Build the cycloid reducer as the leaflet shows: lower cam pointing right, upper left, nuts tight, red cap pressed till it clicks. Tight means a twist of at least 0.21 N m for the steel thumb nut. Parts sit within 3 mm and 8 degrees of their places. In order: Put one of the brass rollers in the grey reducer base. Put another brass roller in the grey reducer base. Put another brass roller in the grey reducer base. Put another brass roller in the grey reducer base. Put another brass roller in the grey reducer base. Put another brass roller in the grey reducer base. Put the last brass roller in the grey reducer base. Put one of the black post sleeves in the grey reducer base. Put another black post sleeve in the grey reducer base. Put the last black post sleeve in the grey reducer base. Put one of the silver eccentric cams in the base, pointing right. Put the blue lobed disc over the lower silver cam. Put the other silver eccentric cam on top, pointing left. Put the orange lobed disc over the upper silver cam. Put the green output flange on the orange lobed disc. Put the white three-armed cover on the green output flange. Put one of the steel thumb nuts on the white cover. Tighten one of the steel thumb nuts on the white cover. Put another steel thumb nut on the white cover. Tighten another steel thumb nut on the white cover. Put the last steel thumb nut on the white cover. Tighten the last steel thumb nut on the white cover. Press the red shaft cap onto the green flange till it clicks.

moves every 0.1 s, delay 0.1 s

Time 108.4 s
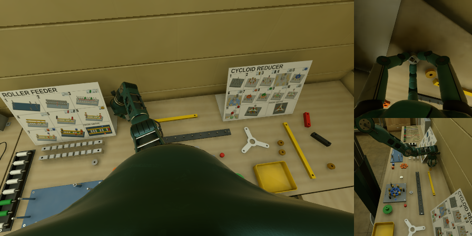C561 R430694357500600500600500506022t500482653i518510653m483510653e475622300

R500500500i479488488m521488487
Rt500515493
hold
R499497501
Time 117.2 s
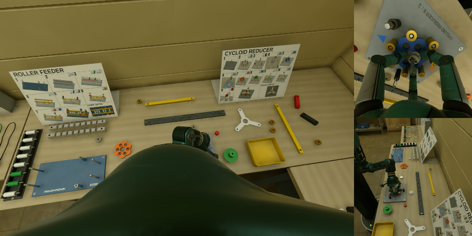C561 R525687307500600500403500475035t500474653i523513653m477513653e499646239

R500486500
R500474501
R497465502501499500500
R489463504502498500500
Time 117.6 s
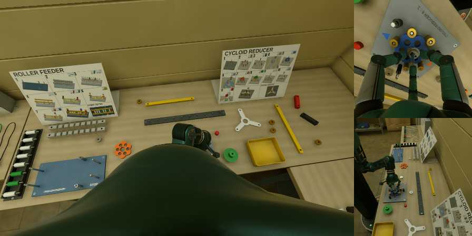C561 R525679307500600501403501475035t500474653i523513653m477513653e500646241

R468473506503495500500
R448486509504491500500
R437494509504486500500
R433497508503482501500
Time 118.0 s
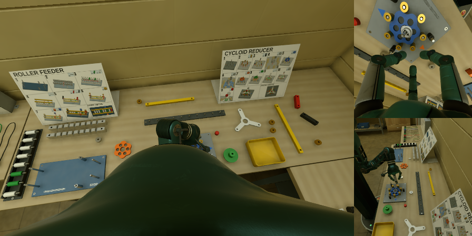C561 R509669310501600506406503466035t500474653i523513653m477513653e500646244

R432499506502481502500
R432500506502483502500
R432500505501484503500
R431501503500484503500
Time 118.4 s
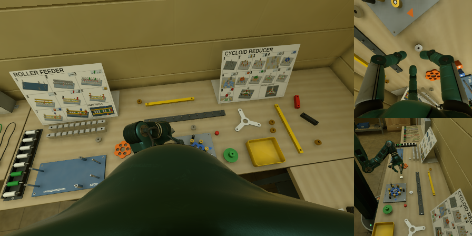C561 R481668313499600510418504443035t500474653i523513653m477513653e499646249

R432502501500484502500
R434505499499483501500
R437508497497480499500
R441512496496479498500
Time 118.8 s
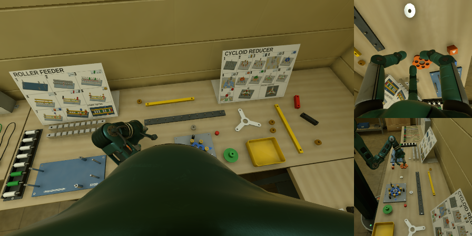C561 R453670313496600508434503425035t500474653i523513653m477513653e489644256

R447519495496483498500
R456525496496488498500
R473525497497492498500
R488520498498495499500
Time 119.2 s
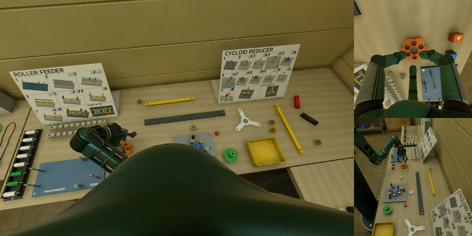C561 R432678311499600501452501412035t500474653i523513653m477513653e478642261

R497512499499497500500
R500506500500498501500
R500503500
hold
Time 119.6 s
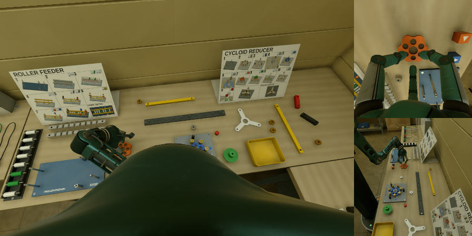C561 R431682310500600500456500410035t500474653i523513653m477513653e477641261

hold
hold
R501502500
R501513500
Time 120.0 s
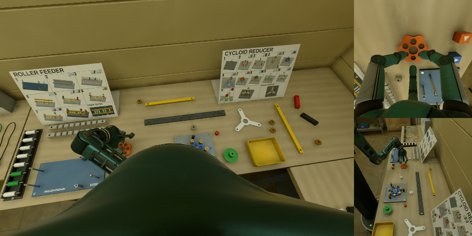C561 R431683310500600500456500410035t500474653i523513653m477513653e477641260

R502524499
R502526499
R501521500
R500512500
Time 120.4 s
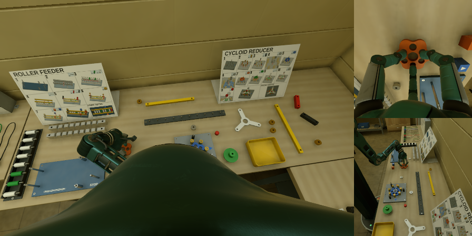C561 R431692310500600500456500410035t500474653i523513653m477513653e479642259

R500505500
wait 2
Rt500503500m502499500
Rt500505500m504498500
Rt500501500i499500500m500500501
Rt500509496i488493495m511494495
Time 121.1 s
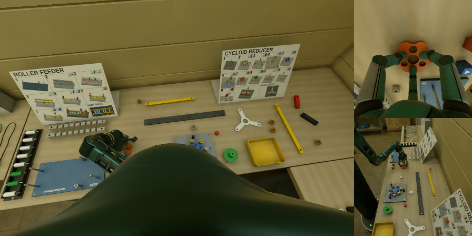C561 R431694310500600500456500410032t500476653i522512652m479512653e479642259

Rt500518491i477487487m522488487
Rt500524487i470483481m529483480
Ri472484482m528484482
Rt500517492i476486485m524486485
Rt500517491i475485484m525485483
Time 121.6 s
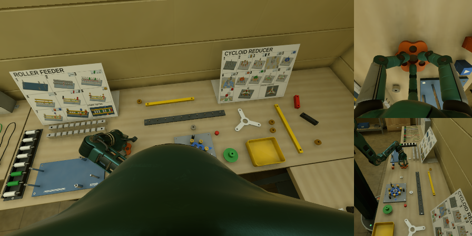C561 R431693310500600501456500410023t500482650i518510651m482510651e479642260

Ri474485483m526485483
hold
R500503500
R500499500
R500492500500501500500
R502478501500502500500
R506465501501503501500
R519457502501505501500
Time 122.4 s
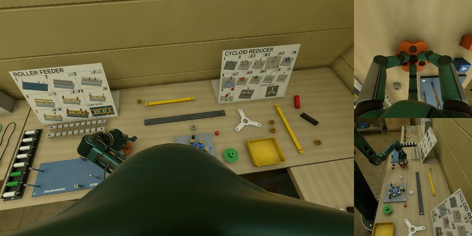C561 R432689310500600500455500411023t500482650i518510651m482510651e479642259

R534456501501507501500
R547464500501509501500
R556474499501510500500
R562483499500509499500
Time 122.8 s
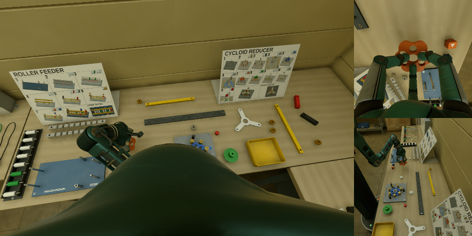C561 R444672311497600503446501416023t500482650i518510651m482510651e484643259

R564489498500509499500
R565495498500508499500
R566498498500507498500
R566500497499507498500
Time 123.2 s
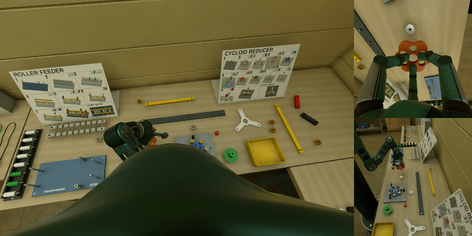C561 R470666310498600503436501423023t500482650i518510651m482510651e495646252

R566501496499508498500
R566502495499509498500
R565502495498509498500
R562504495499508499500
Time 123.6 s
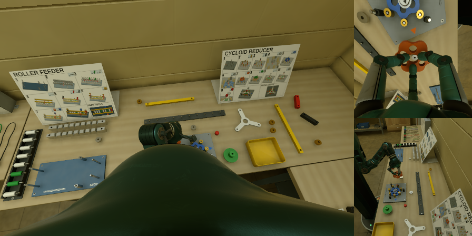C561 R498667308499600502428500431023t500482650i518510651m482510651e501646243

R557505496499506499500
R542507497500504499500
R526507499
R513506500
